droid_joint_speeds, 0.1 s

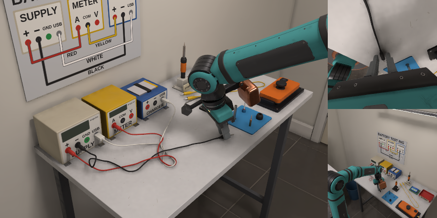R joints 6 -2 123 -16 73 135, 526 -105 22, -24 -24 -94, 72 -70 0, 21. Camera 320 771 658, 36 -77 -53, -90 -43 1

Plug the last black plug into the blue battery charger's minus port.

[-0.01, 0.02, 0.02, 0.00, -0.04, 0.02, 0.81]
